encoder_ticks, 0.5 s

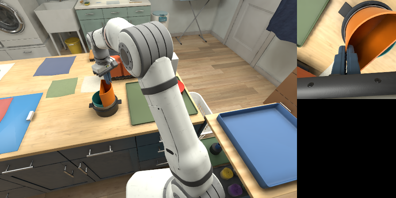R joints -30 33 80 0 67 -19, 585 300 168, 0 1 -100, -75 66 1, 2. Torso joints 455. Camera 3 142 645, 67 -7 -74, -10 -100 0
1711,2422,2958,2052,2811,1828,2,455

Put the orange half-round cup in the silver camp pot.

1711,2440,2984,2053,2768,1827,0,455
